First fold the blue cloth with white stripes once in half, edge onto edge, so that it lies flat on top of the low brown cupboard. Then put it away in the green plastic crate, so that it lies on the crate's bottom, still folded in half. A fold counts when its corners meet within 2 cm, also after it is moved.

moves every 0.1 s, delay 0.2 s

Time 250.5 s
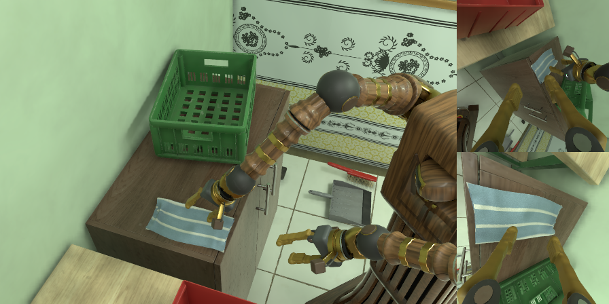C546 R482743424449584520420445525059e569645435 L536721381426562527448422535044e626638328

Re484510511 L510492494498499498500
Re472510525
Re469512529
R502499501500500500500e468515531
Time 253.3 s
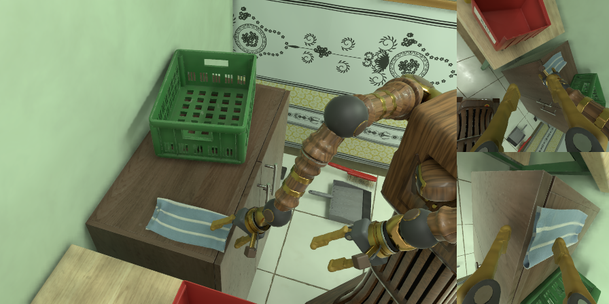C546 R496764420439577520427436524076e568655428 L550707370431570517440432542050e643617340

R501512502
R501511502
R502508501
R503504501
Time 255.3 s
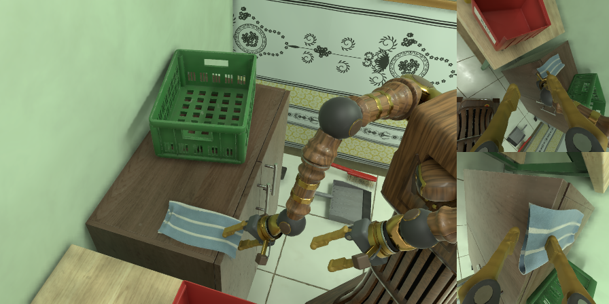C546 R501766418432570523434428521048e566658429 L550707370431571517440432542050e644617341

hold
hold
hold
hold
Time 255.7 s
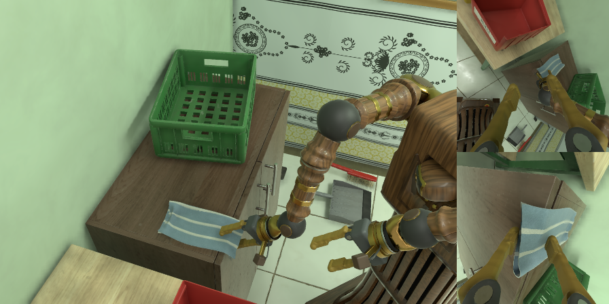C546 R499765418428565524438424520048e565660429 L550707370431571517440432542050e644617341

hold
R503499501
hold
R503499502
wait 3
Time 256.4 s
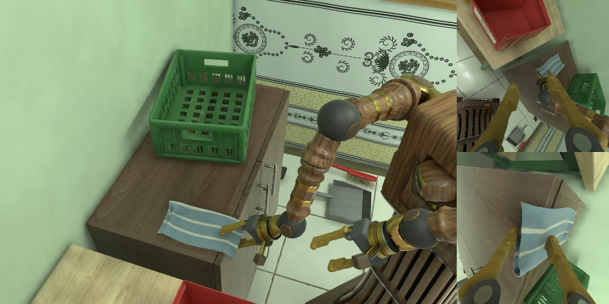C546 R499765419428565524438424520048e565659429 L550707370431571517440432542050e644617341

R501501501501500502506
R500503501501500504505e492520501
R499503502501499506500e492522500
R499501502501499506492
R501498502501500504500
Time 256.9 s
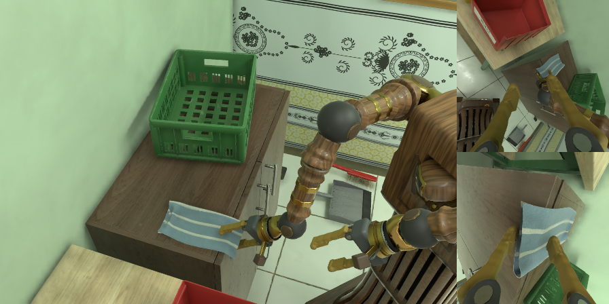C546 R499766419426563524440422519053e565662429 L550707370431571517440432542050e644617341

R504496501501500502492
R506495500e495508503
R508494499500500500490e494507504
R510495499e495507503
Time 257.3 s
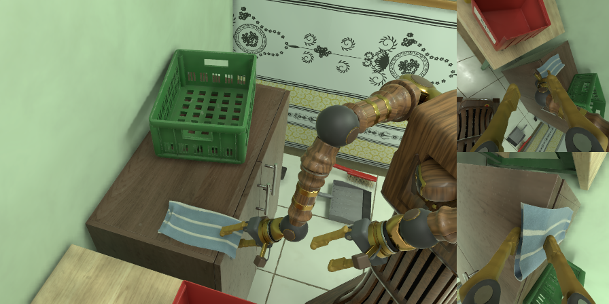C546 R499766419423559525444419518037e565662428 L550707370431571517440432542050e644617341

R510494499500500500490e497506501
R508495499
R507495499500500500491
R505497500500500500482
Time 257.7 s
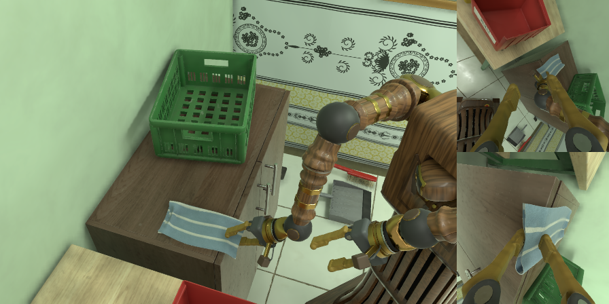C546 R501764418423559525444419518018e565661429 L550707370431571517440432542050e643617341

R504498500
hold
hold
hold
